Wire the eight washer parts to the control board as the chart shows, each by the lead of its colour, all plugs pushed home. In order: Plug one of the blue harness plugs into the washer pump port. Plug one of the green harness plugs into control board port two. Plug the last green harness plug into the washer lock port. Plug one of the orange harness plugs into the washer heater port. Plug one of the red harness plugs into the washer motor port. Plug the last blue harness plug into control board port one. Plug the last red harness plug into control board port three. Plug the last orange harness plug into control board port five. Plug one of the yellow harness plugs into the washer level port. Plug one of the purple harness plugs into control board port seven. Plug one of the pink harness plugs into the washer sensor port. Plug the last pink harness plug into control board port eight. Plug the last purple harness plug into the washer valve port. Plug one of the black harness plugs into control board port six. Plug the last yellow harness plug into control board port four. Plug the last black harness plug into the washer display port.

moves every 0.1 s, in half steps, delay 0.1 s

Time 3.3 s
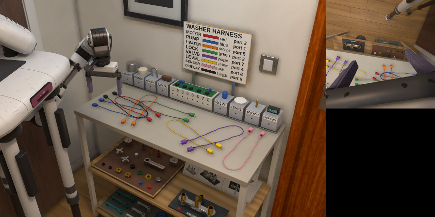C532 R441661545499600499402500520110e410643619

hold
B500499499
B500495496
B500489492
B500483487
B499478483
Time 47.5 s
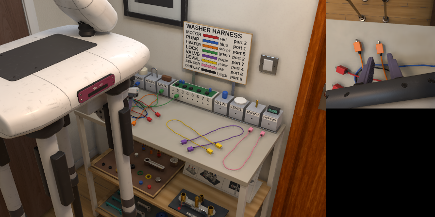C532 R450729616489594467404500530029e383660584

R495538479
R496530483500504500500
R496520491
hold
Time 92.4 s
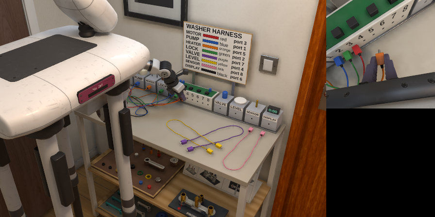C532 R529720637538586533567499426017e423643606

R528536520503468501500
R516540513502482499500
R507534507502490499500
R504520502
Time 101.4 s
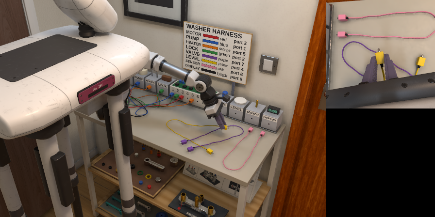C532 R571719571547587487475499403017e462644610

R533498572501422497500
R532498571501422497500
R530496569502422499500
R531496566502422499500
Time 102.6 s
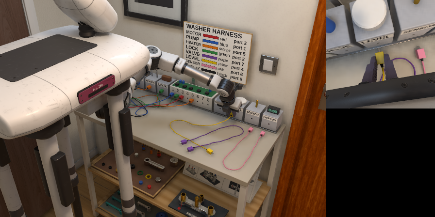C532 R586727604529586541582500442016e486649604

R501510502
hold
hold
hold
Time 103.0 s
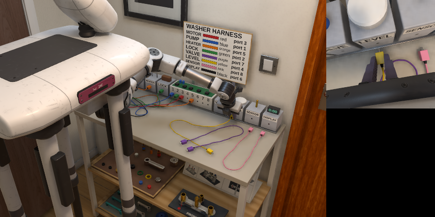C532 R586728604529586542582500443016e487650604

R501500502
R503500505
R507500507
R507500507500502500500
R507502507
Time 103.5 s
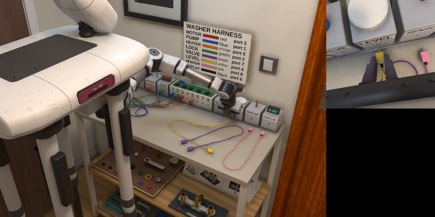C532 R587729605529586542582500443016e487650604

R506502508
R506500508
R506500508
R506500508
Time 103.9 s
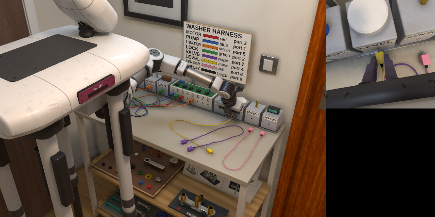C532 R588729607529586541582500442017e487651604

R507500510
R508500512
R508500512
R509500513
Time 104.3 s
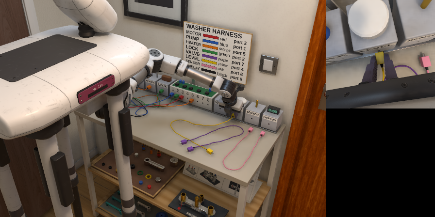C532 R589728608529587541582500442016e488651603

R511502516
R513502515
hold
hold
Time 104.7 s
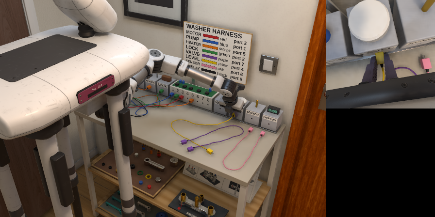C532 R589728609528587541582500443016e489651603

R505502507
R501502502502502496515
R501502502502502496507
R503502501502500499500
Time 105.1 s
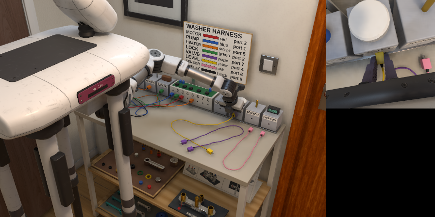C532 R589728609529587541582500443016e488651603

hold
hold
hold
R497498499
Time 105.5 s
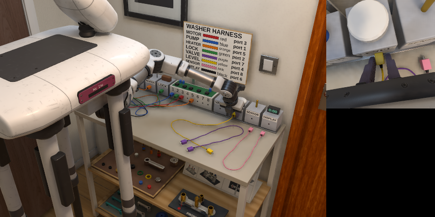C532 R590729609529586541582500443023e488651603

R496492498
R495486496e497486499
R490474490e493478500
R484466480498502501506e487474502
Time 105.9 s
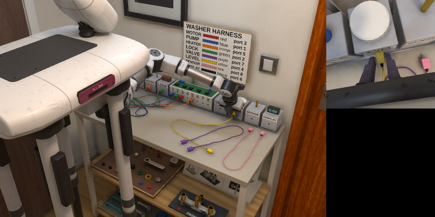C532 R589727608529586542582500443023e487649603

R468464468492506506500e473470507
R452470458485510510500
R429480450478516518500
R413490441473520524500
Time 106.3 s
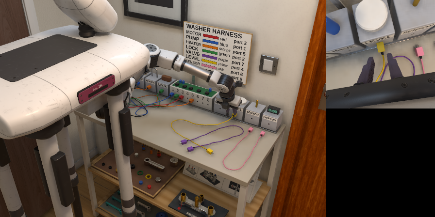C532 R581720601527590534579500439029e480643605

R401498434470524528500
R396502431467526530500
R395504429467526533500
R395504429469526536500
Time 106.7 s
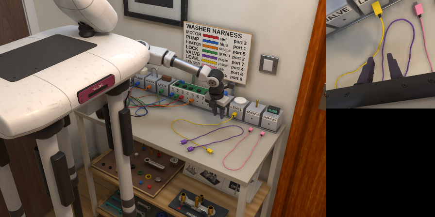C532 R561720588513599511567500426029e469643608

R395504429472526536500
R398504429473526538500
R405508437476524536500
R414516445481522532500
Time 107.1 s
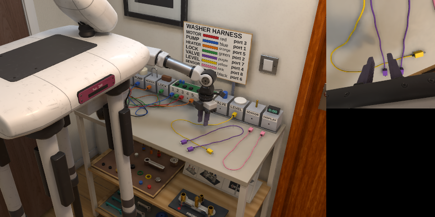C532 R541721574488599493553500415029e465644610

R429522457487516526500
R445522465489512520500
R465520478494506512500
R479516488497504507500
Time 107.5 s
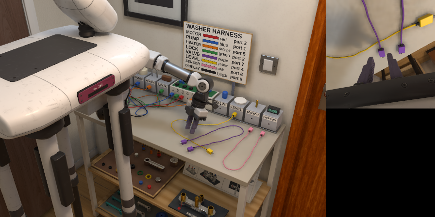C532 R528724566473595487544500410029e464646610

R491510494498502504500
hold
hold
hold
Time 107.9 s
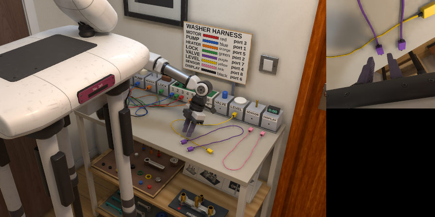C532 R526727564469594485543500410029e465647610

R498504501
R497512499500498500500
R494524499
R493534497500498500500
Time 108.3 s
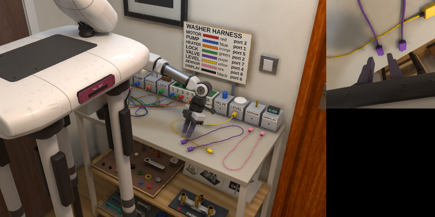C532 R525729564469594485543500410029e465649610

R491538497500498500500
R493538497
R493530497502498499500
R496520498
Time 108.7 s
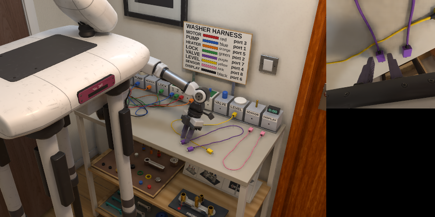C532 R524736564470594485545500410029e465652611

hold
hold
hold
R500500500500500500470
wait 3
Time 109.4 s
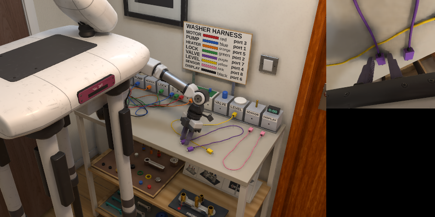C532 R523737564470594485545500411029e464653611

hold
hold
hold
hold
hold
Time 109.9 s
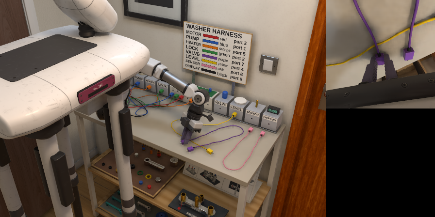C532 R523737564470594485545500411017e464653611

hold
R500492500
R499480503
R499462506
R501446509
R506438515498508501500e487474499
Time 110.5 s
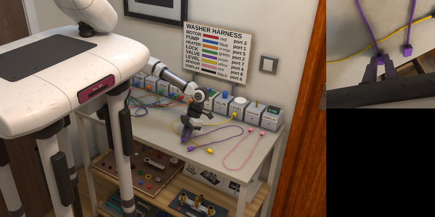C532 R523734564470594485545500411017e463650611

R507440524498520501500
R512456538500536500500
R517472549500552500500
R520486557500566500500
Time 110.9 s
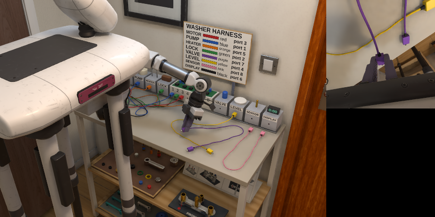C532 R525721570468594490528500404017e463645610

R521494563500574500500
R523498565500576500500
R521498566500578500500
R521498566502578499500
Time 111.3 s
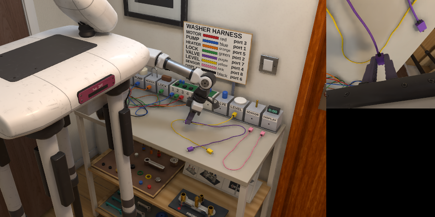C532 R530720583467594507477499403017e466644609

R523498565502578499500
R522498567500578500500
R520498568500578500500
R520498568500578500500
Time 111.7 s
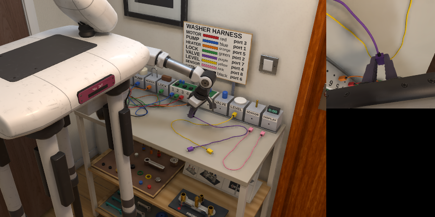C532 R534720596476594523430499429017e463642609

R523498565502578499500
R522498567502578499500
R522498567500578500500
R522498567500578500500
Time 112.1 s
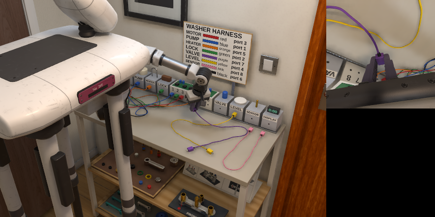C532 R538719609491594533403499476017e456641610

R524498563500578500500
R526502562500576500500
R524506559500570500500
R520518550499558498500
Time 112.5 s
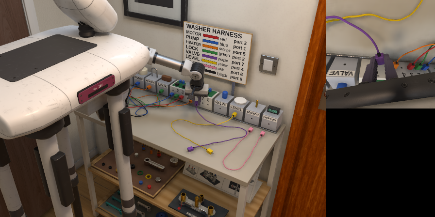C532 R543719622509594532404499530017e449643611

R514528539499544498500
R510538525500528500500
R507540514502516499500
R505532504502508499500
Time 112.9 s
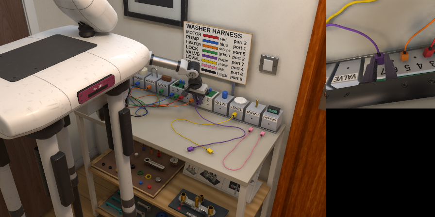C532 R545726630518594528416500555017e447649612

R501522502
hold
R500504500
hold
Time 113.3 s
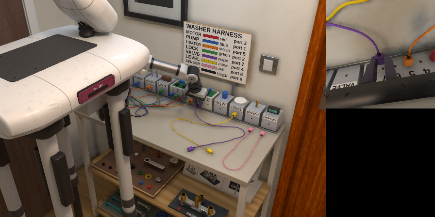C532 R546729630519594528418500557017e447650612

hold
R501498502
R506498505
R508498509
R508500509
R507500510502500499500
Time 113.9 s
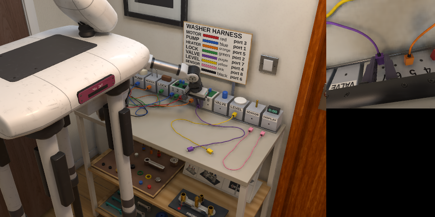C532 R547729631519594528417500556017e449651612

R507500510
R508500509
R508500509
R508500509
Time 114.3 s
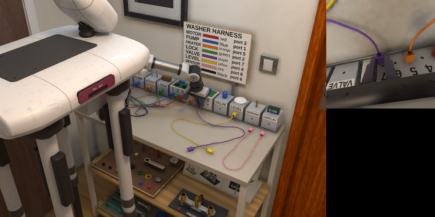C532 R548729633519594528418500557017e450651612

R507502510
R508500512
R509500513
R510500515
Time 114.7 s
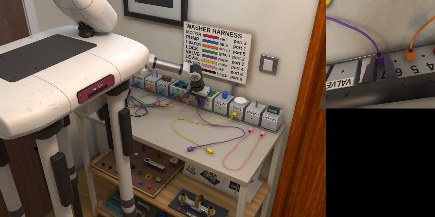C532 R549729634518594528417500556017e451651612

R511500516
R510500515
hold
hold
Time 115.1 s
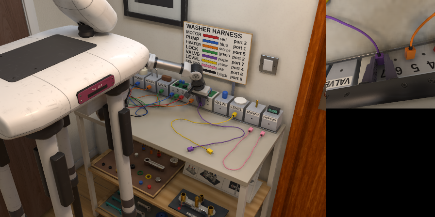C532 R550729635518595527418499557017e452652612

R505502507
R501502502503500498514
R501502502503500498507
hold
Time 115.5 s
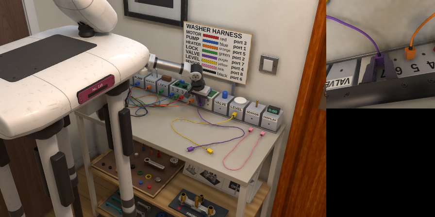C532 R550729635518594528418499557017e451651612

R501500502
hold
R498492497
R497486492e493500500
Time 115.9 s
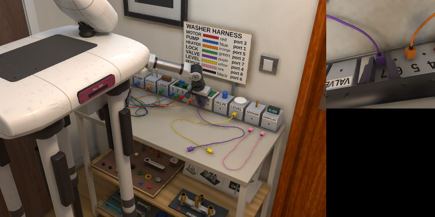C532 R550729635519594529418499557024e451651612

R495474486
R497466478500500500506
R511462466
R530466452
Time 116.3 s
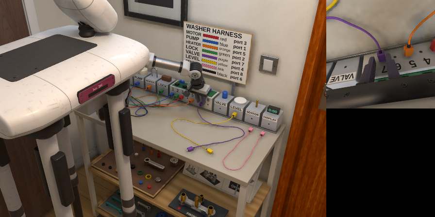C532 R549725633519594529418499557024e450649612

R554480441
R573490433
R588498427
R595500427498500501500
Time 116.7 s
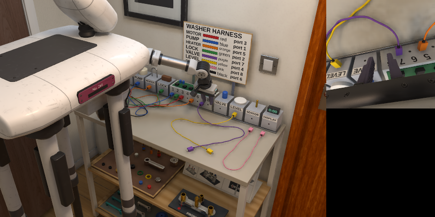C532 R559720621519594529418499557030e459647611

R597502426
R595504423
R594506418
R594508418
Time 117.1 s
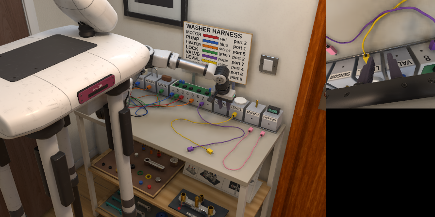C532 R580720604518594528418499557030e485648604

R589512424
R581516434
R566520447
R549520459
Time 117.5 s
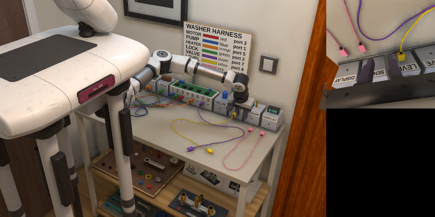C532 R598723589518594528417499556030e503652595

R531518474
R519514485
R508508494
hold
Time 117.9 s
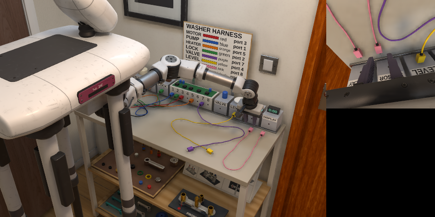C532 R604726584518594528417499556030e508654591

hold
R501506502
R501512502
R504524502
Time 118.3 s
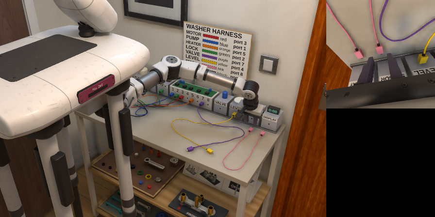C532 R604727584519594528418499557030e508654591

R504534502
R503540505
R505538507
R503528505
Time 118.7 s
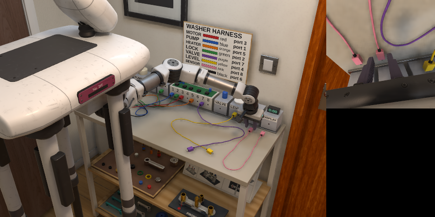C532 R605735585518594528418499557030e509659591

R501520502
hold
R500504500
hold
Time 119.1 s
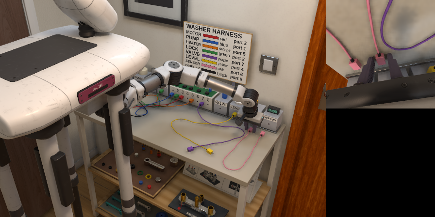C532 R605738585519594528418499557030e509660590

R500500500500500500470
hold
hold
hold
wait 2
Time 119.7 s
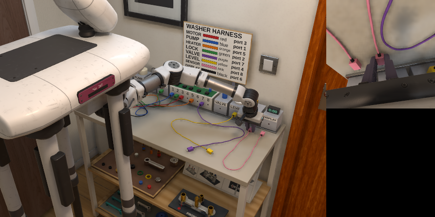C532 R605738585519594528418499557017e509660590

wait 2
R500492500
R500480500
R501460502
R499446503
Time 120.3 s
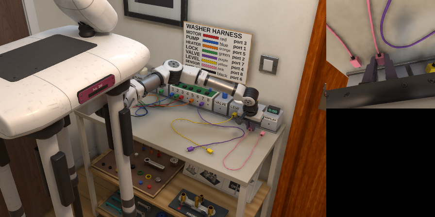C532 R605734586519594528418499557017e509658591

R496440508
R490446514
R486470519
R488496521
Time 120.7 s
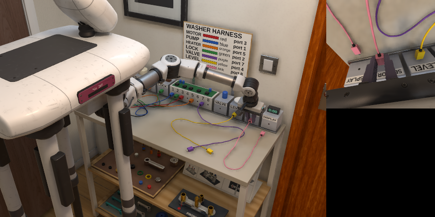C532 R604724588519594528418499557017e507653592

R492520517e490518510
R499534513
R502532506
R504522502
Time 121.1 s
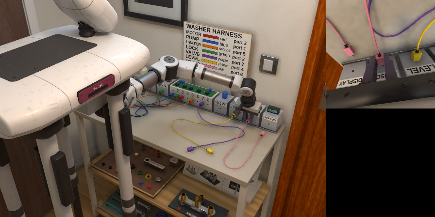C532 R603729591518594528418499557017e505656593

hold
hold
hold
R499500503
R505500507501500497500
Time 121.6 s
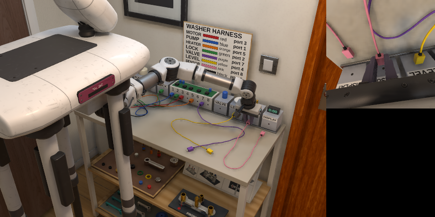C532 R603730591519594528418499557017e505657593

R506500508
R506500508
R506500508
R507500510
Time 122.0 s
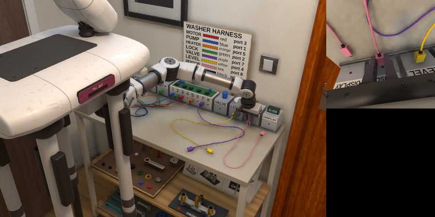C532 R604730593520594528418500557017e506657593

R507498510
R507498510
R508500512
R508500512
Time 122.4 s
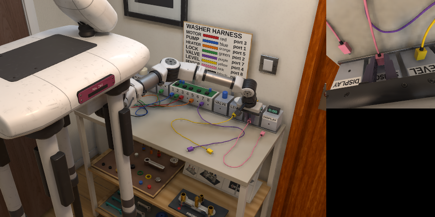C532 R606729594519594528418500557017e507658592

R509500513
R510500515
R511500516
R511500516
